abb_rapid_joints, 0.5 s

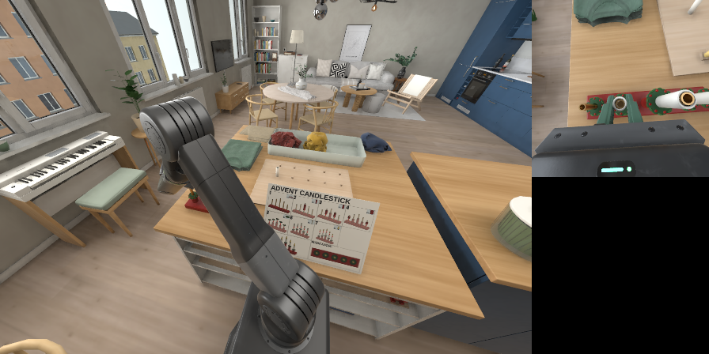R joints -65 49 84 -45 43 -82, 450 486 170, 53 0 -85, 0 -100 0, 20. Torso joints 544. Base. Head 15 40. Camera -87 24 755, 74 19 -64, 25 -97 0
MoveAbsJ [-65.4,48.7,83.6,-45.1,42.8,-81.8], vmax, fine, tool0;
g_MoveTo 20.1;
Set_torso [543.7];
Set_base [0.0,0.0,0.0];
Set_head [14.7,40.1];

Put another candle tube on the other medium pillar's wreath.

MoveAbsJ [-65.4,49.1,83.7,-45.4,42.6,-81.2], vmax, fine, tool0;
g_MoveTo 40.1;
Set_base [-0.1,0.0,0.0];
Set_head [14.5,40.1];
